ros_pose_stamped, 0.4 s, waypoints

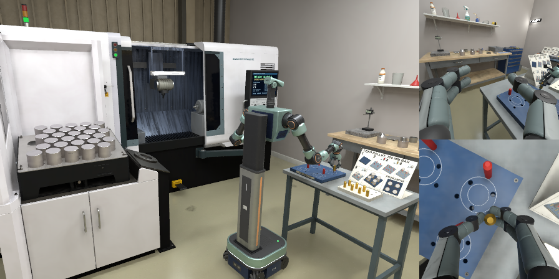R 582 -314 107, 34 16 -93, 41 -91 -1, 10, tips 0 -15 145, 12 9 146, -12 15 146. L 558 202 328, 80 -59 0, -59 -80 -1, 66, tips 0 42 145, 12 -41 147, -12 -41 147. Base. Camera -1686 -1493 926, 59 77 -25, 80 -60 2
right_pose: {position: {x: 0.5820, y: -0.3136, z: 0.1068}, orientation: {x: -0.960, y: -0.207, z: -0.185, w: 0.043}}
right_gripper: {position: 0.0100}
right_thumb: {thumb_x: 0.0000, thumb_y: -0.0150, thumb_z: 0.1448}
right_index: {index_x: 0.0115, index_y: 0.0089, index_z: 0.1462}
right_middle: {middle_x: -0.0115, middle_y: 0.0152, middle_z: 0.1462}
left_pose: {position: {x: 0.5580, y: 0.2019, z: 0.3281}, orientation: {x: 0.669, y: -0.226, z: 0.674, w: 0.217}}
left_gripper: {position: 0.0660}
left_thumb: {thumb_x: 0.0000, thumb_y: 0.0424, thumb_z: 0.1455}
left_index: {index_x: 0.0115, index_y: -0.0406, index_z: 0.1466}
left_middle: {middle_x: -0.0115, middle_y: -0.0408, middle_z: 0.1465}
base: {forward: 0.0000, left: 0.0000, turn_left: 0.000}

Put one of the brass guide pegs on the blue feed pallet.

right_pose: {position: {x: 0.5815, y: -0.3138, z: 0.1028}, orientation: {x: -0.960, y: -0.207, z: -0.185, w: 0.042}}
right_gripper: {position: 0.0000}
right_thumb: {thumb_x: 0.0000, thumb_y: -0.0085, thumb_z: 0.1420}
right_index: {index_x: 0.0115, index_y: 0.0056, index_z: 0.1451}
right_middle: {middle_x: -0.0115, middle_y: 0.0081, middle_z: 0.1435}
left_pose: {position: {x: 0.5578, y: 0.2024, z: 0.3281}, orientation: {x: 0.669, y: -0.226, z: 0.674, w: 0.217}}
left_gripper: {position: 0.0666}
left_thumb: {thumb_x: 0.0000, thumb_y: 0.0431, thumb_z: 0.1452}
left_index: {index_x: 0.0115, index_y: -0.0415, index_z: 0.1465}
left_middle: {middle_x: -0.0115, middle_y: -0.0413, middle_z: 0.1465}
base: {forward: -0.0003, left: -0.0006, turn_left: 0.000}
